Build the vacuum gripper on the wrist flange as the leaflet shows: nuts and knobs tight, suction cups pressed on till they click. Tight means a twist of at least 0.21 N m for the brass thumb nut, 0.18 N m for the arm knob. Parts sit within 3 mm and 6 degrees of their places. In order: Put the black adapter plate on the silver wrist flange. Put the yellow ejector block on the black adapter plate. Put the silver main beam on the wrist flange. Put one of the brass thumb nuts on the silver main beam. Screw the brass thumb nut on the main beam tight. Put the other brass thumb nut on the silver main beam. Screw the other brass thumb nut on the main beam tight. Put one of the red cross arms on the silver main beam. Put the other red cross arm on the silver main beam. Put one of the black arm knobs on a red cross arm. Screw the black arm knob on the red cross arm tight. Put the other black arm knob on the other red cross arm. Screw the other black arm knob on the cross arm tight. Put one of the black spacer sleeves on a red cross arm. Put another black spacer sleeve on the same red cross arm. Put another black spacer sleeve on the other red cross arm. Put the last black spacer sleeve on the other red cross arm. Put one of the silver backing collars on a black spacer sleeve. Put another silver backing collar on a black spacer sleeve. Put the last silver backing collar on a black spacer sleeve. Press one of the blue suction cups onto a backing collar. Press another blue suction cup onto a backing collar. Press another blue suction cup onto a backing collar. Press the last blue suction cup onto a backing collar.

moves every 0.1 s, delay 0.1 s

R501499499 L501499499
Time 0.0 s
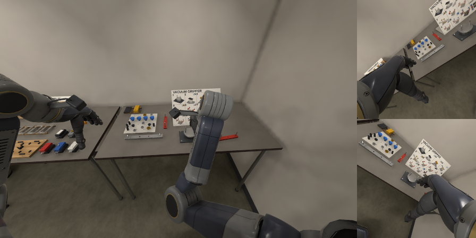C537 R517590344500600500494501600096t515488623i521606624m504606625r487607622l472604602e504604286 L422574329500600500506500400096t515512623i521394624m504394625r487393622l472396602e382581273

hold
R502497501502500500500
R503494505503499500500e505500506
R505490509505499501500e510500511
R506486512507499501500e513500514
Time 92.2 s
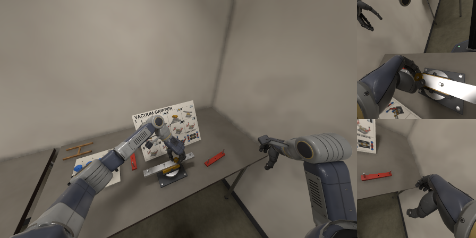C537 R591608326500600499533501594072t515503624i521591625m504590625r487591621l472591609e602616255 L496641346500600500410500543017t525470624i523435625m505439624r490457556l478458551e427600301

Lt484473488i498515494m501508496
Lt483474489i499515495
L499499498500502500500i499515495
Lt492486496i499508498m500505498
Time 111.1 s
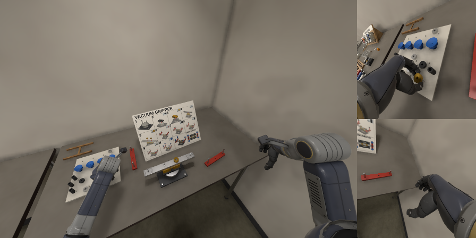C537 R591608326500600499533500594072t515503624i521591625m504590625r487591621l472591609e602616255 L404662333500600500593500463025t515474624i523434626m506434626r490460566l479461559e419632248

Lt501495499i500502499m500503499r500500499l500500499
Lt501489497i500504499m500505498r500500497l500500497
Lt501488497m500506498l501500497
Lt501488497i499506499m500508498r500500497
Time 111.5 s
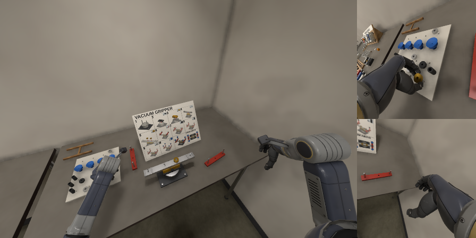C537 R591608326500600499533500594072t515503624i521591625m504590625r487591621l472591609e602616255 L404662333500600500593500463023t515473624i524435625m506435625r490460565l479461558e419632248

Li499507498r500500497l501499498
Lt501488497i499507498m500508497l500500498
Lt501487497r500500497l500500498
Ll500500498
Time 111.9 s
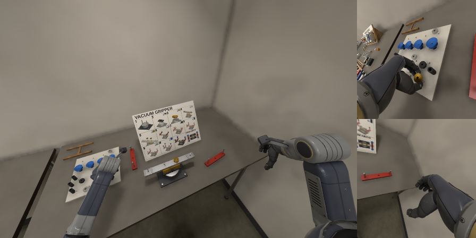C537 R591608326500600499533500594072t515503624i521591625m504590625r487591621l472591609e602616255 L404662333500600500593500463022t515473624i524436625m506436626r490460561l479460555e420632248

L500495499r500499497l500499498
L500488499500501500500t501486496l500499498
L506480499500504500500
L516474500500509500500r499499499l500499499
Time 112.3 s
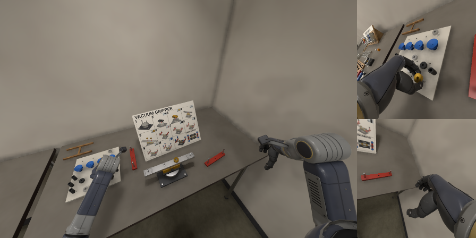C537 R591608326500600499533500594072t515503624i521591625m504590625r487591621l472591609e602616255 L404660333500600500593500463022t515473624i524436625m506436625r490459558l479460552e419632248

L526472501500512500500
L534474503500515500500e492495512
L539476503500516500500r500499499l500499499e492494514
L542478503500516500500e495494517
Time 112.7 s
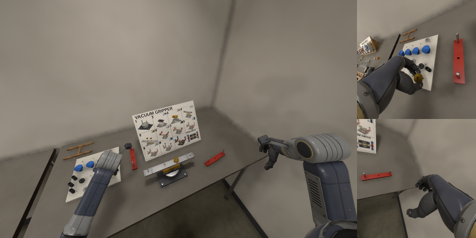C537 R591608326500600499533500594072t515503624i521591625m504590625r487591621l472591609e602616255 L415648334499600500585500447022t515473624i524436625m506436625r490459557l478459551e417630251

L545480503500516499500e497494520
L546480503500516499500e498492525
L547480503500517500500e500490528
L546480503500517500500e502489529
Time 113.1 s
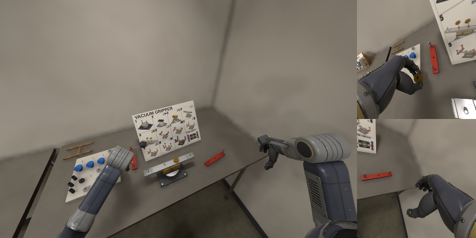C537 R591608326500600499533500594072t515503624i521591625m504590625r487591621l472591609e602616255 L434639336499600500570500428022t515473624i524436625m506436625r490458556l478458551e415627260

L545481503500516499500e504488530
L545482502500516499500
L546482502500516500500
L546483503500516500500
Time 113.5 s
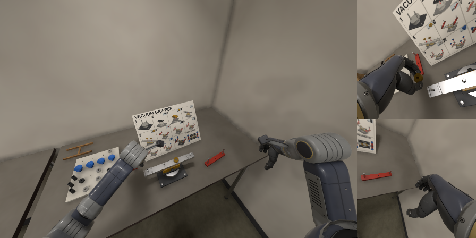C537 R591608326500600499533500594072t515503624i521591625m504590625r487591621l472591609e602616255 L455631337499600500549500413022t515473624i524436625m506436625r490458556l478458551e417623273

L545487503500516499500
L543495502500515499500e513490521
L535505501500513499500e509495511
L522516499500511499500
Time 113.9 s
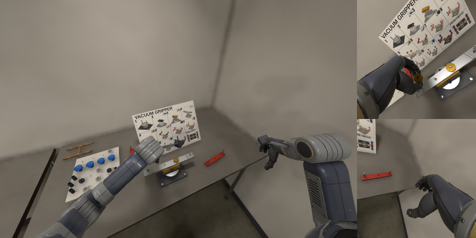C537 R591608326500600499533500594072t515503624i521591625m504590625r487591621l472591609e602616255 L475626339499600500527500404022t515473624i524436625m506436625r490458556l478458551e423617285

L510520498500508499500
L502517498501504500500
L500511499501502500500
hold
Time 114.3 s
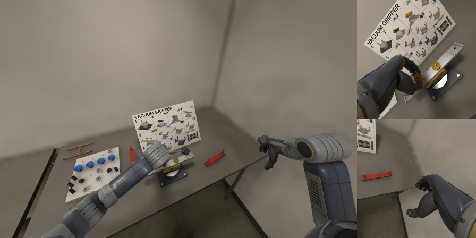C537 R591608326500600499533500594072t515503624i521591625m504590625r487591621l472591609e602616255 L482633339499600500515500401022t515473624i524436625m506436625r490458556l478458551e424620282

hold
hold
L498501499
L497502500
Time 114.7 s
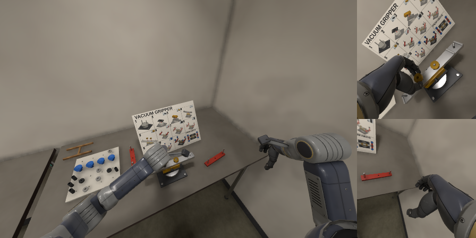C537 R591608326500600499533501594072t515503624i521591625m504590625r487591621l472591609e602616255 L482635339499600500515500401022t515473624i524436625m506436625r490458556l478458551e424621281

L497502500
L498502499
L499502499
L500502499
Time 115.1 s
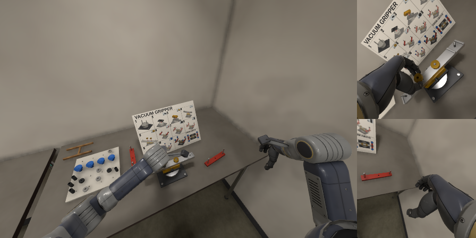C537 R591608326500600499533501594072t515503624i521591625m504590625r487591621l472591609e602616255 L481636339499600500514500401022t515473624i524436625m506436625r490458556l478458551e423621280

L499503499
L499503499
L499502499
hold
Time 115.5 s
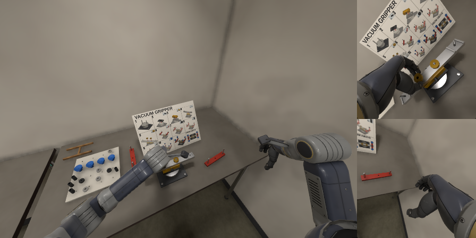C537 R591608326500600499533501594072t515503624i521591625m504590625r487591621l472591609e602616255 L481637339499600500515500401022t515473624i524436625m506436625r490458556l478458551e423622279

hold
hold
L500503499
L500506499500502500500
L500504499500514500500e489500493
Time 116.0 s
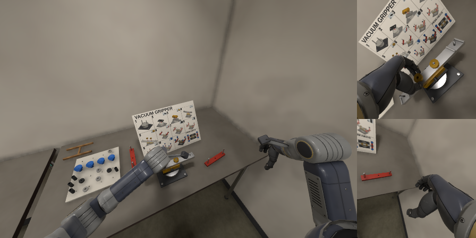C537 R591608326500600499533501594072t515503624i521591625m504590625r487591621l472591609e602616255 L481639339499600500514500401022t515473624i524436625m506436625r490458556l478458551e423622279

L500501499500528500500e480498489
L500499499500534499500
L500499499500532499500
L500499499501520499500
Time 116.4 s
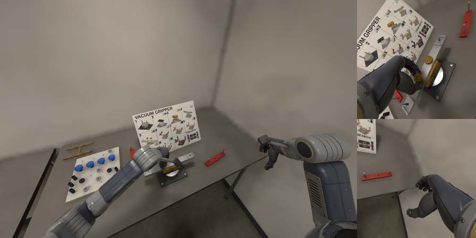C537 R591608326500600499533500594072t515503624i521591625m504590625r487591621l472591609e603616255 L481639339499600500474500403022t515473624i524436625m506436625r490458556l478458551e417622274

hold
L501499499500501500500
hold
hold
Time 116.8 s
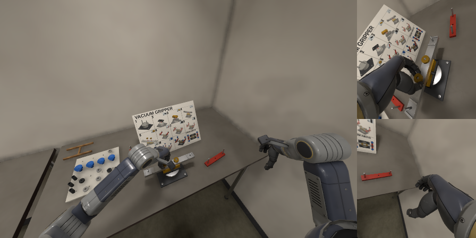C537 R591608326500600499533500594072t515503624i521591625m504590625r487591621l472591609e602616255 L481639339500600500463500407022t515473624i524436625m506437625r490458556l478458551e414621273

Lt500489498i499505499m500505499r500499500
Lt500496500i500502500m500502500
Lt500501500i500499500m500499500r500501500
Lt500502500i500498500m500498500r500501500
L500500499t500503499i500496499m500496499
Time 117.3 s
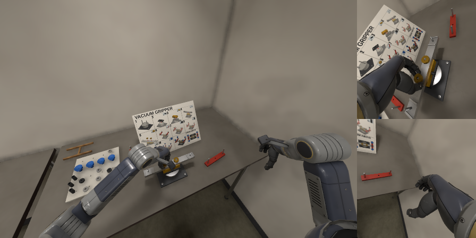C537 R591608326500600499533500594072t515503624i521591625m504590625r487591621l472591609e602616255 L481639339500600500463500407024t515475625i524435625m506436626r490458556l478458551e414621273

Lt501503500i500495500m500496500
Lt501511500i500488500m500487500r500500503l500502504
Lt500518500i500481501m500480500r500501504l500501503
Lt500523500i500476500m500475500r500501507l501502505
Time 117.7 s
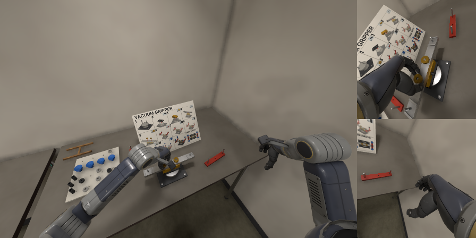C537 R591608326500600499533500594072t515503624i521591625m504590625r487591621l472591609e602616255 L482639339500600500463500407037t515480624i524428625m506429626r490458557l478459552e414621273

Lt500519500i500481500m500480500l500500503
Li500488500r500501504l500500503
Li500495500r500500502l500500502
L499499500501500500500r500500502
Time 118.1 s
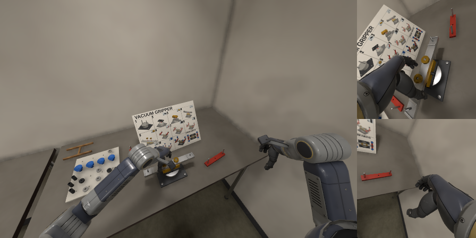C537 R591608326500600499533500594072t515503624i521591625m504590625r487591621l472591609e602616255 L481639339500600500463500407088t515505625i524402626m506402626r490460564l478460557e414621273

L501497504505500498500l501500501
L503495508509500496500l501500501
L504494511511500496500e499504493
L503495511510500497500l500501501
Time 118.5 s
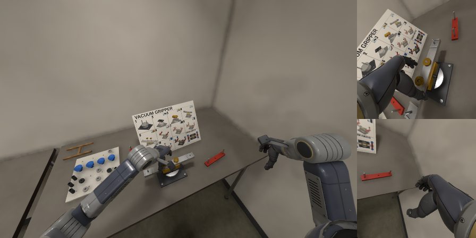C537 R591608326500600499533501594072t515503624i521591625m504590625r487591621l472591609e602616255 L482638342502600507463508407090t515506624i524401626m506401626r490460566l479460558e414623271

L500497514506500498500
L497499517
L496500516
L497500515
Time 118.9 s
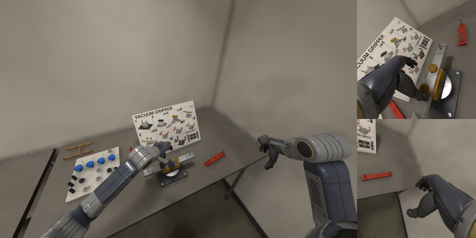C537 R591608326500600499533500594072t515503624i521591625m504590625r487591621l472591609e602616255 L483637348505599516464517408095t517511623i524401626m506401626r490460566l479461559e414622271

L502500513t498489503
L508500511t501487503
L512500505t504487503
L515500499t506490503
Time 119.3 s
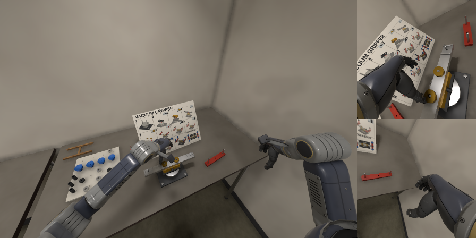C537 R591608326500600499533500594072t515503624i521591625m504590625r487591621l472591609e603616255 L484637354505599516463517409093t510509623i524401626m506401626r490460566l478461559e415620275

L514500494t507495502
L511500490t507500501
L506499487t502504499
L501499487t501507499
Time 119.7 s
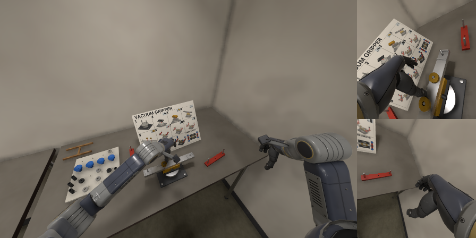C537 R591608326500600499533501594072t515503624i521591625m504590625r487591621l472591609e602616255 L489637353505598517463517409082t516498626i524401626m506401626r490460566l478461559e417620277

L495500487t500510498e496502492
L490500488t498512497
L486499492t496512497
L484499498t493511497
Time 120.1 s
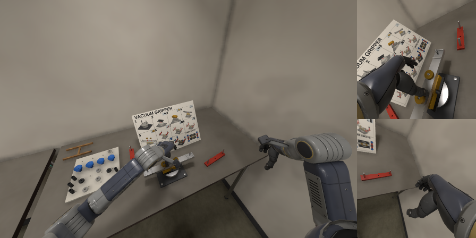C537 R591608326500600499533501594072t515503624i521591625m504590625r487591621l472591609e602616255 L488637348506598517464518408084t521500626i524401626m506401626r490460566l478461559e415622273

L484500503t491508498
L486500508t490503499
L491500511t491498500
L496500513t494494501
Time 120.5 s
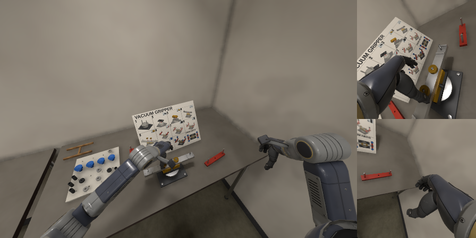C537 R591608326500600499533500594072t515503624i521591625m504590625r487591621l472591609e602616256 L483637349506598516464517408096t516515622i524401626m506401626r490460566l478461559e414622271

L503499511t498493501
L508499508t501493502
L511499503t503494502
L512499499t506494502
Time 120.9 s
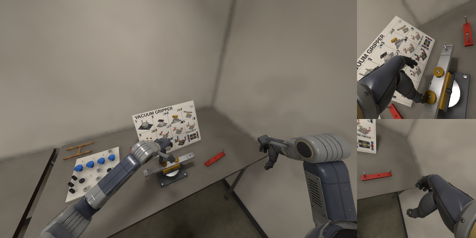C537 R591608326500600499533500594072t515503624i521591625m504590625r487591621l472591609e603616255 L484637354505599516464517408094t507510622i524401626m506401626r490460566l478461559e415620275

L512500495t509495502
L512500490t512497502
L509500485t514501501
L504500483t514507500
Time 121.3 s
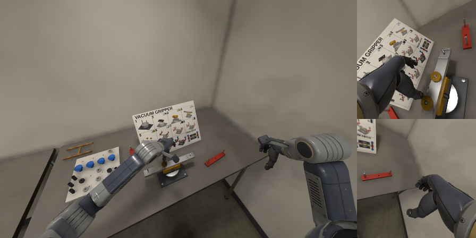C537 R591608326500600499533501594072t515503624i521591625m504590625r487591621l472591609e603616255 L488637353505598517463518409081t507497625i524401626m506401626r490460566l478461559e417620276

L497500484t509512499e497504492
L491500487t503514498e494503491
L487500494t499509498
L486500499t496506499
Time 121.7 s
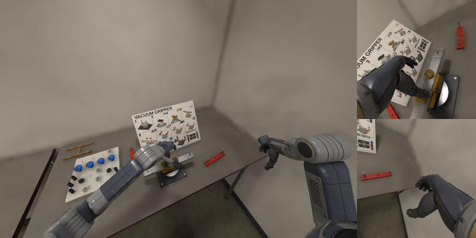C537 R591608326500600500533500594072t515503624i521591625m504590625r487591621l472591609e602616255 L488637348506598517464518409088t523504625i524401626m506401626r490460566l478461559e415622273

L488500503t494502499
L489501506t493499500
L492501510t493495501
L496500513t493492502
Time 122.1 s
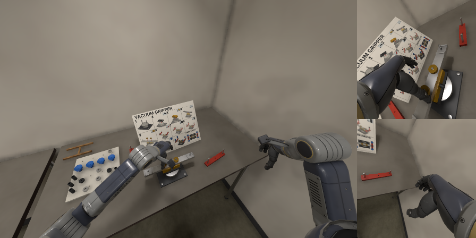C537 R591608326500600499533501594072t515503624i521591625m504590625r487591621l472591609e602616255 L483637349506599516464517408096t521515622i524401626m506401626r490460566l478461559e414622271

L502500513t493490502
L508500510t496486502
L512500505t501488501
L515500500t503497500
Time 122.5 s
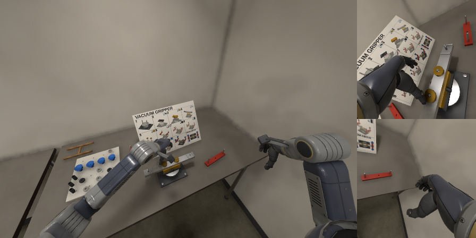C537 R591608326500600499533500594072t515503624i521591625m504590625r487591621l472591609e603616255 L484638354505599516464517408094t509510621i524401626m506401626r490460566l478461559e415620275

L514499495t503504499
L513499490t507507499
L510499485t510507499
L506499482t515509499
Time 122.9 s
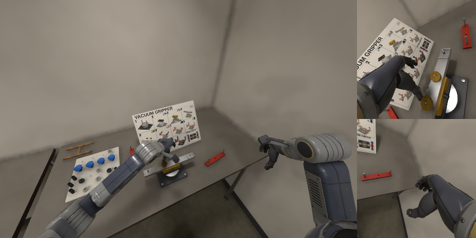C537 R591608326500600499533501594072t515503624i521591625m504590625r487591621l472591609e603616255 L488637353505598517463518409085t502501622i524401626m506401626r490460566l478461559e417620276

L500500481t518513498
L495503483t518518494e496504488
L489503488t511522495e494503489
L484502496t501515497
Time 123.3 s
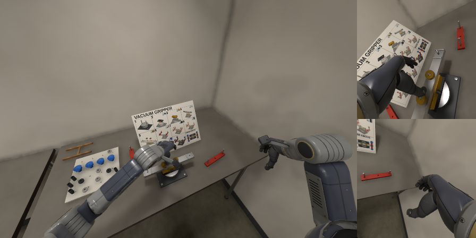C537 R591608326500600499533501594072t515503624i521591625m504590625r487591621l472591609e602616254 L488637348506598517463518409080t523496624i524401626m506401626r490460566l478461559e415622273

L486501503t497504501
L490500508t494498503
L495499510t493494503
L499499512t490492503
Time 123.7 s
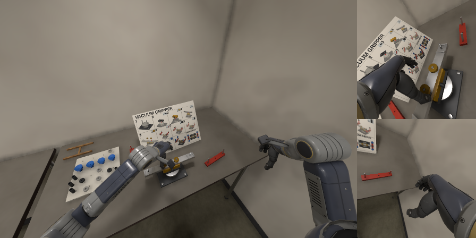C537 R591608326500600499533500594072t515503624i521591625m504590625r487591621l472591609e603616255 L483638349506598516464517408096t524513622i524401626m506401626r490460566l478461559e414622271

L503500513t491488503
L508500512t495485504
L513500506t501485504
L515499500t505489503
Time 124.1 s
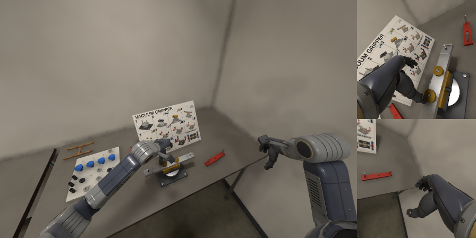C537 R591608326500600499533500594072t515503624i521591625m504590625r487591621l472591609e603616256 L484638354505599516463517408093t508509623i524401626m506401626r490460566l478461559e415620275

L514498494t507494502
L511498490t505502500
L507499487t505506499
L501500487t504509499
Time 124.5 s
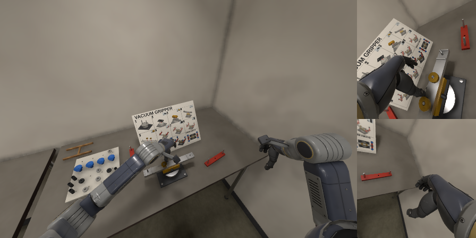C537 R591608326500600499533501594072t515503624i521591625m504590625r487591621l472591609e602616255 L489638353505598517464517409080t512496626i524401626m506401626r490460566l478461559e417620277

L495500488t503512498e496502493
L491500489t500514497
L486501492t497513496
L484501496t494511497
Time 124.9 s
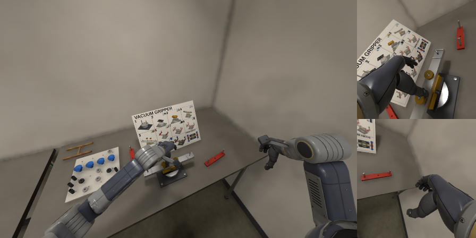C537 R591608326500600499533501594072t515503624i521591625m504590625r487591621l472591609e602616255 L488638348506598517464518408085t521501626i524401626m506401626r490460566l478461559e416622273

L488500499t492508498
Lt491503499
Lt494499500
L500500499t499495501
